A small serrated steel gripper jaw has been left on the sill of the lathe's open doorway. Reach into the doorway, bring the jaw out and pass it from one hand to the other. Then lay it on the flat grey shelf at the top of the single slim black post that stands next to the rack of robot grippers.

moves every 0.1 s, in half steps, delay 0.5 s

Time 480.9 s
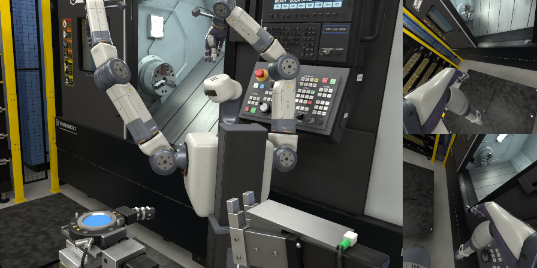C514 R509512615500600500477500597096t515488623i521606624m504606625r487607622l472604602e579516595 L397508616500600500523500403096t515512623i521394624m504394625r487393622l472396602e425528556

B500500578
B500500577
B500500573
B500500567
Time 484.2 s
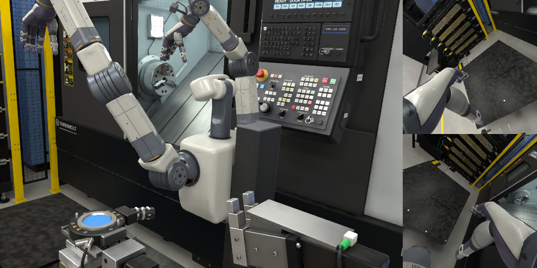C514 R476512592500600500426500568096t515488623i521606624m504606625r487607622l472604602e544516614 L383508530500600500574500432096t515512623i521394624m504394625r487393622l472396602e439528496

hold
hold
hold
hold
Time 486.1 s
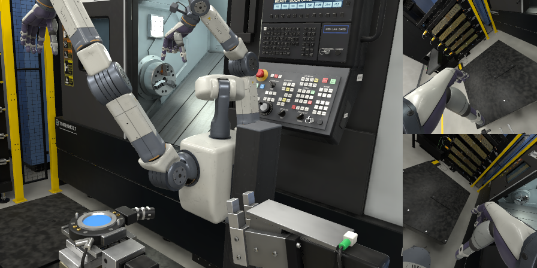C514 R476512592500600500426500568072t515488623i516605624m506543578r490540571l478539563e544516614 L383508530500600500574500432096t515512623i521394624m504394625r487393622l472396602e439528496

R418490526469502524500
R423490523469500522500
R425492523469502522500
R426492527469502522500
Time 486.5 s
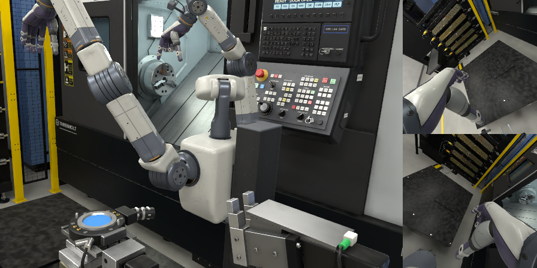C514 R467511593492599489426502567072t515488623i515606624m506544574r490540567l479539560e541517618 L383508530500600500574500432096t515512623i521394624m504394625r487393622l472396602e439528496

R429492534467504522500
R435490538467506522500e484518534
R435490540467508520500e484518532
R435492538467506520500e480520532
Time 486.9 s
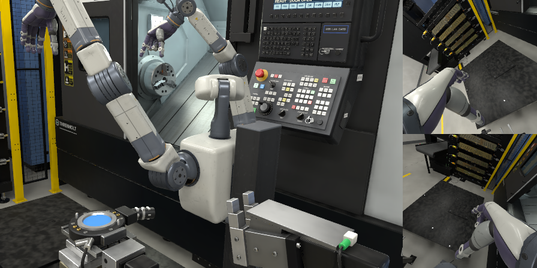C514 R450509598477592467426505568072t515488623i515606624m506544574r490540566l479539560e534521625 L383508530500600500574500432096t515512623i521394624m504394625r487393622l472396602e439528496

R435494538467506520500e475524535
R435494540467508520500e476526533
R436494544467508520500e476526531
R440496549468508518500e478526532
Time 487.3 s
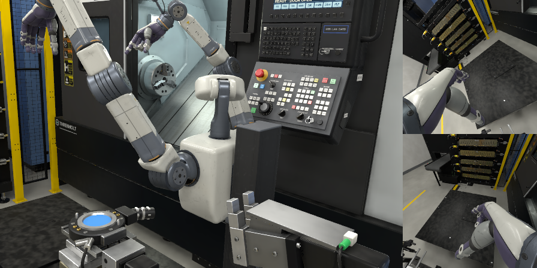C514 R436506604462577449428510569072t515488623i515606624m506544574r490540566l479539560e529524631 L383508530500600500574500432096t515512623i521394624m504394625r487393622l472396602e439528496

R443498555466510518500e480528534
R446498558466510518500
R446500558466510518500
R446500558468510518500
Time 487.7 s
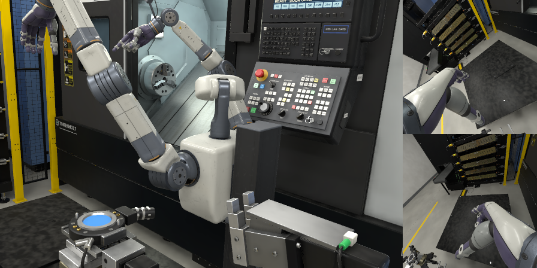C514 R422504612451558435429516569072t515488623i515606624m506544574r490540566l479539560e524529638 L383508530500600500574500432096t515512623i521394624m504394625r487393622l472396602e439528496

R460500543476508513500
R481500522
R498498502496502501500
R502498496
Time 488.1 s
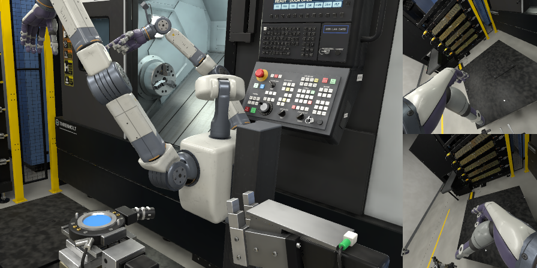C514 R411503621441537428431524568072t515488623i515606624m506544574r490540566l479539560e520534643 L383508530500600500574500432096t515512623i521394624m504394625r487393622l472396602e439528496

hold
R494502503498500502500
R472512515487500508500
R453520524474502517500
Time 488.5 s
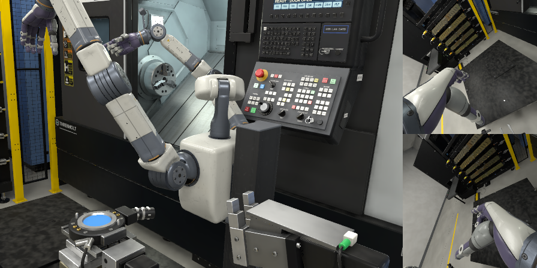C514 R404503629436523426432528568072t515488623i515606624m506544574r490540566l479539560e516539646 L382509530500600500574500432096t515512623i521394624m504394625r487393622l472396602e439528496

R444526531467502520500
R448524532465502520500
R456522531465502520500
R462520530465502520500
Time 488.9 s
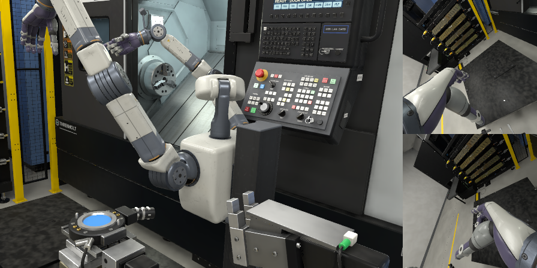C514 R403503629435518426432529567072t515488623i515606624m506544574r490540566l479539560e515540647 L383508530500600500574500432096t515512623i521394624m504394625r487393622l472396602e439528496

R468518530465502520500
R472516533465502520500
R475516535465502520500
R479516538465502520500
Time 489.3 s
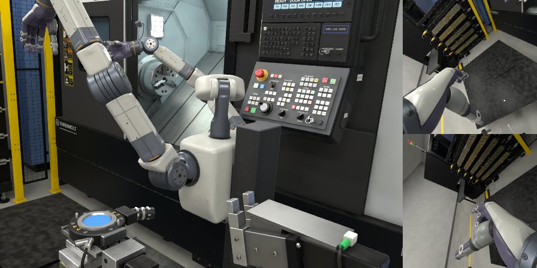C514 R392507635434492426428535560072t515488623i515606624m506544574r490540566l479539560e511549654 L382508530500600500574500432096t515512623i521394624m504394625r487393622l472396602e439528496

R485516538466502518500
R491514541466504518500
R495512544466504518500
R497514544466504518500
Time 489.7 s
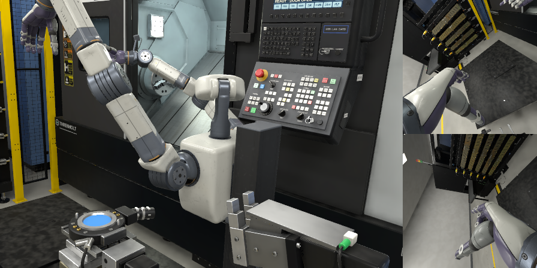C514 R386509642436465432424538552072t515488623i515606624m506544574r490540566l479539560e507558658 L383508530500600500574500432096t515512623i521394624m504394625r487393622l472396602e439528496

R498516546466502518500
R502516549465504520500
R506516551465504520500
R509516554466504518500
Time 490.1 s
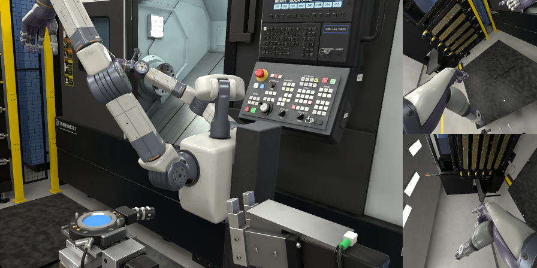C514 R384511651440442445420540544072t515488623i515606624m506544574r490540566l479539560e505567662 L383508530500600500574500432096t515512623i521394624m504394625r487393622l472396602e439528496

R511518556466504518500
R515520558466506518500
R517522559467506520500
R521522559467506520500
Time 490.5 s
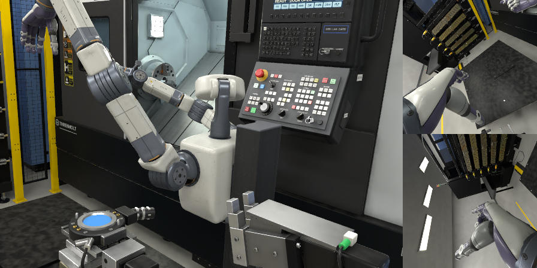C514 R384513662448423463416539537072t515488623i515606624m506544574r490540566l479539560e503577665 L383508530500600500574500432096t515512623i521394624m504394625r487393622l472396602e439528496

R521526561467504520500e481568494
R524526563465506520500e481568490
R526532564465506520500
R528534564467506520500
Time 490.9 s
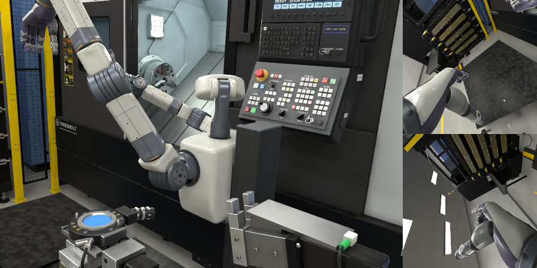C514 R388516675458410485412536531072t515488623i515606624m506544574r490540566l479539560e502587667 L383508530500600500574500432096t515512623i521394624m504394625r487393622l472396602e439528496

R532536566467508520500
R534536565467508520500
R539536563467508520500
R540540563467508520500
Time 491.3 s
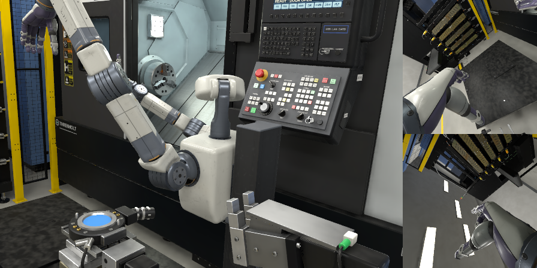C514 R393522688470405509408531526072t515488623i515606624m506544574r490540566l479539560e498601665 L383508530500600500574500432096t515512623i521394624m504394625r487393622l472396602e439528496

R542540564467510520500
R537538559471508519500
R524524537482506514500
hold
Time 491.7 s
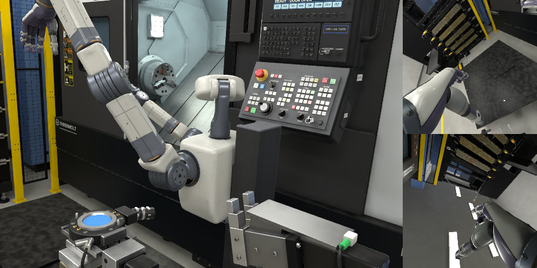C514 R400529703485406532406524524072t515488623i515606624m506544574r490540566l479539560e496612662 L383508530500600500574500432096t515512623i521394624m504394625r487393622l472396602e439528497

hold
hold
R503504504498500502500t500501500i500499500
R519524525487504508500t500504501i500496501l500500499
